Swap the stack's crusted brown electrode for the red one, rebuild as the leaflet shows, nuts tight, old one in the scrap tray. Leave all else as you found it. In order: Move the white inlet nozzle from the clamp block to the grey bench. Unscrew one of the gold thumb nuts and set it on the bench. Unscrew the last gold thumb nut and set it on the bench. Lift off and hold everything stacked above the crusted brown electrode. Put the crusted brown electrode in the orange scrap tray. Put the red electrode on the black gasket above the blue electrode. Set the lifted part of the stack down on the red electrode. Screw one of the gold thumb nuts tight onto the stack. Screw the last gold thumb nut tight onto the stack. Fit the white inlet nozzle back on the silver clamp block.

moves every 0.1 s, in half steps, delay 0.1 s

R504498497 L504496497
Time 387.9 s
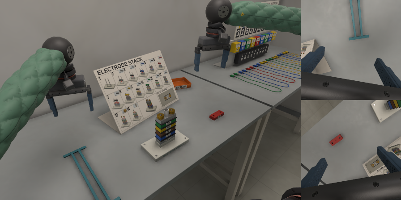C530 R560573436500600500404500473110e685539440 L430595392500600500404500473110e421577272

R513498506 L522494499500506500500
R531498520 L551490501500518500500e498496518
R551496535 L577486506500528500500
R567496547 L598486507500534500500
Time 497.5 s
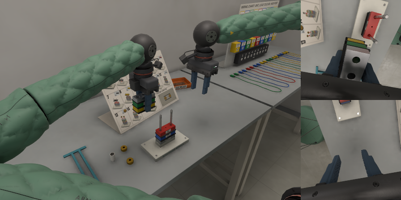C530 R552590423500600500439500579046e678523432 L498595398499600500561500421038e425557297

R586492553e573522506 L587506498e520454546
R575492546 L558514498e527438521
R566492542 L534514497e525440505
R557494535 L516504498e515468504
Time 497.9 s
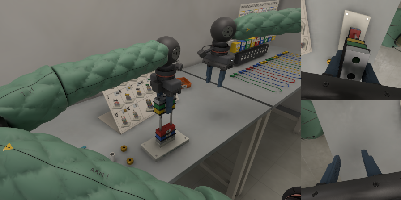C530 R567589434499600500439500579046e691526432 L512598398500600500561500421038e429548302

R539496523
R518496512
hold
L502496498
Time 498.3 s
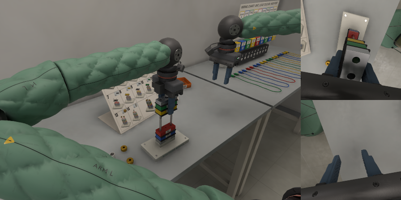C530 R573588438500600500439500579046e700528432 L513598398500600500561500421038e431544302

hold
hold
hold
hold
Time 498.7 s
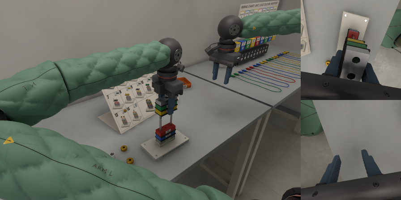C530 R573588438500600500439500579046e700528431 L513598398500600500561500421038e431544302

L504500497
L504504497
L504506497e501496506
L504508497e503494506
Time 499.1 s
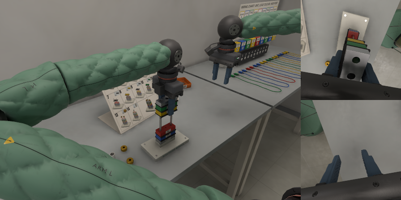C530 R573588438500600500439500579046e700528431 L513600398500600500561500421038e431544302

R504498497 L504504497e503496508
hold
L502496498
hold
hold
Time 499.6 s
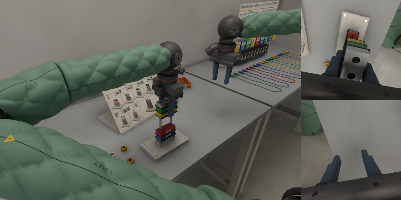C530 R573588438500600500439500579046e700528431 L513601397500600500561500421038e431543302

hold
L504508497
L504520497e501498510
L502524498e503494508
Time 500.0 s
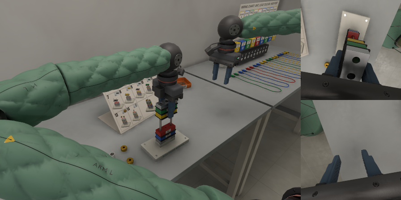C530 R573588438500600500439500579046e700528431 L513603397500600500561500421038e431543302

L504524497e503496510
L504524497e503498510
L504524499e503494510
L502522498e503496510
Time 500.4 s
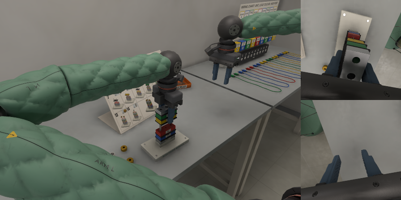C530 R573588438500600500439500579046e700528431 L513609398500600500561500421038e432542302

L502522498e503496510
L502522498e504494512
L504522497e506492513
L504520497e506492513
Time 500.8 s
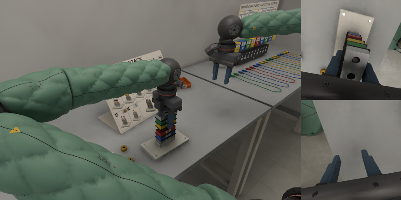C530 R573588438500600500439500579046e700528431 L513615397500600500561500421038e432541302

L504514497e504494512
L504504497e504498512
Le501500510
L502498498
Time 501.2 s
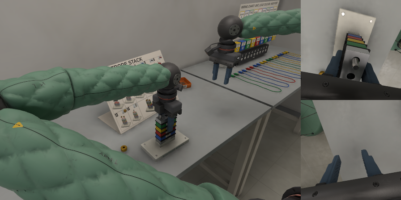C530 R573588438500600500439500579046e700528431 L513618397500600500561500421038e433540303

hold
L502498498500500500516
hold
hold
hold
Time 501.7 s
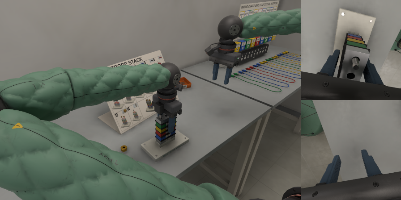C530 R573588438500600500439500579046e700528432 L513618397500600500561500421054e433540303

hold
hold
L504478499
L504456499e499504504
L504440497e494512503
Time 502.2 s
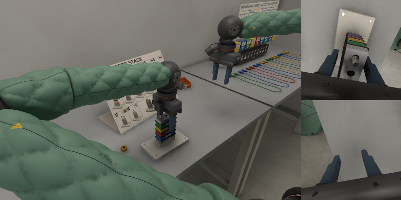C530 R573588438500600500439500579046e700528432 L513615398500600500561500421054e433540302

L502432498
L502430498
L496432499500502500488
L465446493500514500500e488526483
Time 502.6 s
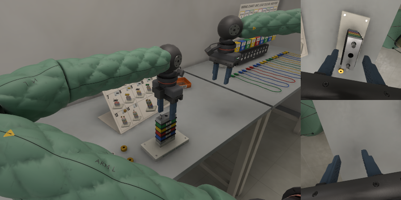C530 R573588438500600500439500579046e700528432 L513601397500600500561500421054e432540300

L429464485500526500500e467568468
L405486483500530500500
L399502483500532502500
L401520483500534502500
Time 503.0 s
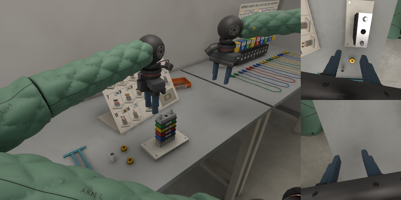C530 R573588438500600500439500579046e699528432 L496595395501600500545500411042e427551292

L411536484498532502500e480566458
L423556486498532502500e485562464
L434574489500534502500e485566466
L453590492500534502500e489556477
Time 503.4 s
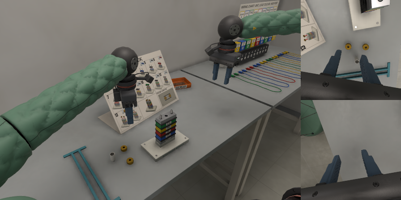C530 R573588438500600500439500579046e700528431 L475608391500600500518500402042e421571279

L473594494500532502500
L489584495500532500500
L498566498500530500500e494534503
L504534497500518502500
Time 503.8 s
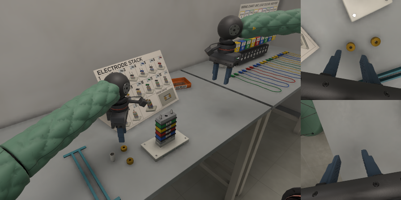C530 R573588438500600500439500579046e700528432 L471625391500600500497500400042e420579276

L504510497
hold
hold
hold
hold
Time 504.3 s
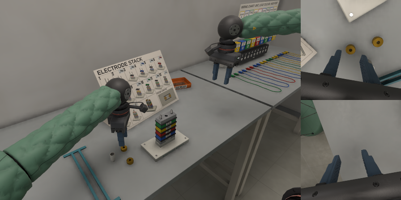C530 R573588438500600500439500579046e700528432 L471628391500600500492500400042e420581276

L502496500
L502496500
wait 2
L502516500500488500500
L500534500500474500500e497518508
L500542498500468500500e497520506
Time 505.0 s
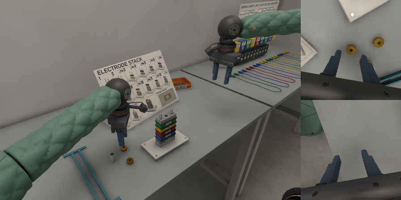C530 R573588438500600500439500579046e700528432 L471630391500600500495500400042e420582276

L502540498500472500500
L502528500502482500500
L504516497
L504506497
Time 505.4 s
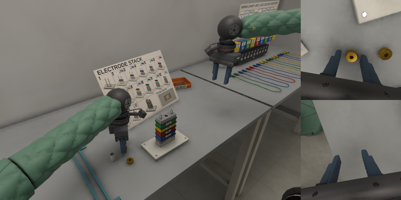C530 R573588438500600500439500579046e700528432 L471639391500600500515500401042e419585276

hold
hold
L502496498500500500460
L502496498500500500460
L502496500500500500460
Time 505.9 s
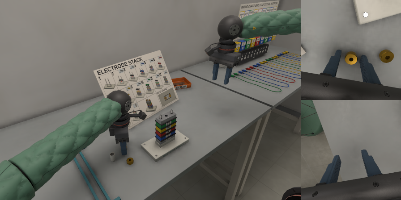C530 R573588438500600500439500579046e700528432 L471640391500600500515500401042e419586276

L502496500500500500462
hold
hold
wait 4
L502468498500498502500
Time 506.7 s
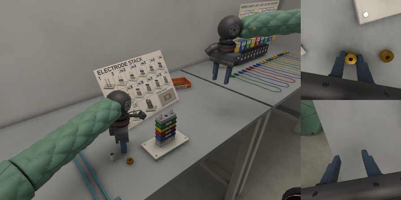C530 R573588438500600500439500579046e700528432 L471640391500600500515500401024e419586276

L502436498500494502500
L504410499500494500500
L506398499500494500500e502468514
L512396500500492500500e505456522
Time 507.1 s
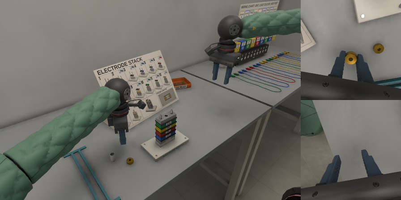C530 R573588438500600500439500579046e700528432 L471626391500600500519500402024e420584276

L525396503498492500500
L542404509498494500500
L558416512500494500500
L577430516500492500500e514432557
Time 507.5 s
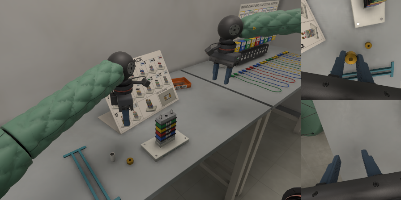C530 R573588438500600500439500579046e700528432 L477605393500600500524500403024e421574281

L589448518500492500500e519428564
L600466521500494500500e520434570
L604482522500494500500e520440572
L602492523500494500500e524442575
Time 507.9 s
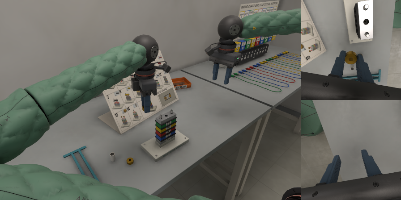C530 R573588438500600500439500579046e700528431 L497595397499600500529500404024e424559294

L600498521500494498500e528446575
L585508517502492498500e525460565
L560518510502492498500e519478550
L531514504
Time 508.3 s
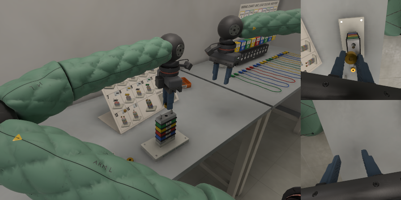C530 R573588438500600500439500579046e700528432 L516596401500600500535500406024e430547308

hold
L502498498500500500500
hold
L504496499
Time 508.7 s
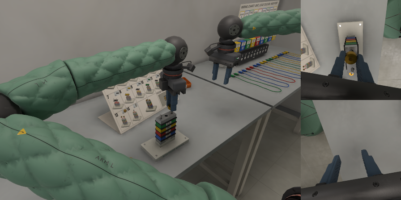C530 R573588438500600500439500579046e700528431 L518598402500600500536500407024e431546311

hold
L504496499
hold
L504496497
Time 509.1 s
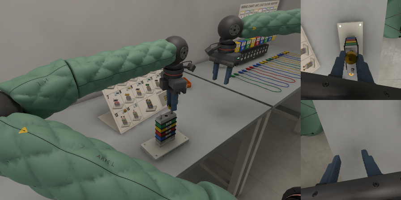C530 R573588438500600500439500579046e700528431 L518598402500600500536500407024e431546311

hold
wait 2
L504500499
L502504498
L502506498500496500500
